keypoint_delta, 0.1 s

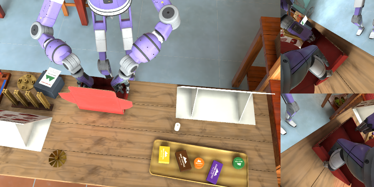R -338 1322 756, -39 89 -25, 92 40 2, 0, tips 17 36 123, 16 57 124, 7 45 64, -10 43 57. L -107 1279 718, 26 91 -33, 91 -35 -23, 8, tips 17 -28 123, 16 -58 124, 7 -45 63, -11 -44 56. Base. Camera 2142, -1 88 48, 100 2 0

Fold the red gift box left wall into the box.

R501501500498500500497500500t502528487i505475487m500500499r500500500 L507485492482511507464507509t498504501i499491501m499501507r500501504 B500500500
